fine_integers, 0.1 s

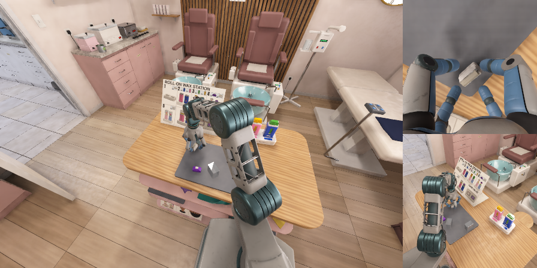R 496 390 903, 0 0 -100, 18 98 0, 57, tips 0 -38 157, 38 0 157, 0 38 158, -37 0 157. Base. Camera 15 188 1565, 64 21 -74, 31 -95 0
49560,39031,90295,2778,31291,-52,5696,0,-3807,15735,3751,0,15745,0,3789,15761,-3747,0,15738,0,0,0

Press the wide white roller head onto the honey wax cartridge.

49544,39041,89215,2774,31271,-16,5706,0,-3812,15732,3688,0,15735,0,3798,15755,-3757,0,15733,1,2,0
